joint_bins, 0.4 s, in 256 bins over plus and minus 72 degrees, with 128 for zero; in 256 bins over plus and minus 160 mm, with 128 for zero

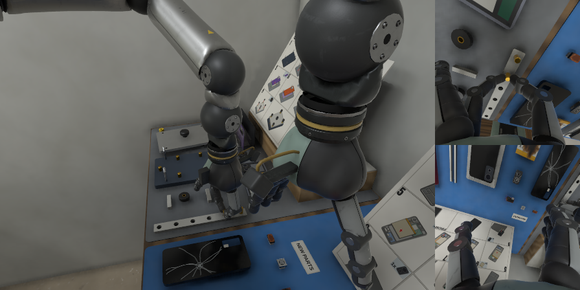R joints 120 46 -124 133 -68 8 82, 398 -221 193, 0 0 -100, 0 100 0, 126, tips 0 -75 145, 23 74 147, 0 74 147, -23 74 147. L joints 89 8 -117 100 -63 -6 -94, 427 5 26, -1 0 -100, -8 -100 0, 5, tips 0 12 144, 23 -97 133, 0 -10 146, -23 -96 134. Torso joints 755. Base. Camera 188 -349 464, 46 71 -53, 82 -57 -5

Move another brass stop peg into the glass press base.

128 128 128 128 128 128 128 255 128 128 128 128 128 128 128 128 128 128 128 128 129 128 129 129 127 129 129 0 128 128 128 128 134 133 128 128 128 128 134 132 128 128 128 128
